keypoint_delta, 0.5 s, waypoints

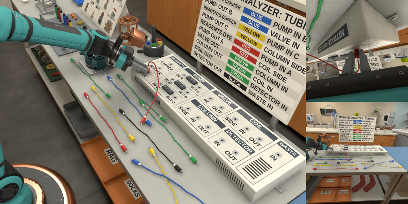R -29 691 1019, 87 49 -9, 10 0 99, 14. Camera 769, 0 65 76, 100 0 0

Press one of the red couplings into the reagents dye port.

R498493500503498513500498486
